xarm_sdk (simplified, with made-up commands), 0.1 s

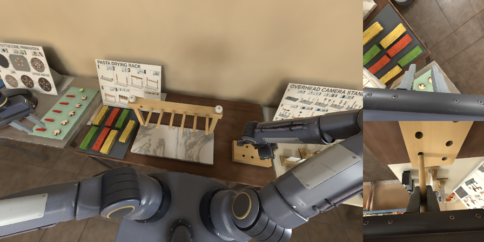R 330 -378 121, 0 -70 -71, 100 -1 0, 11. L 212 599 303, 0 0 -100, -72 69 0, 30. Base. Camera 41 12 732, 55 9 -83, 16 -99 0
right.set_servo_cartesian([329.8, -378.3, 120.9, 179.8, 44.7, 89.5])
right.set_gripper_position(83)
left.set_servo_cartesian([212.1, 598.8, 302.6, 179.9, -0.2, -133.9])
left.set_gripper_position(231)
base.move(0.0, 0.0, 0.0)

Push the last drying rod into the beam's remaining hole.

right.set_servo_cartesian([329.7, -378.7, 126.8, 179.7, 44.8, 89.5])
right.set_gripper_position(0)
left.set_servo_cartesian([212.3, 598.7, 302.7, 179.9, -0.2, -133.9])
base.move(0.0, 0.1, 0.0)
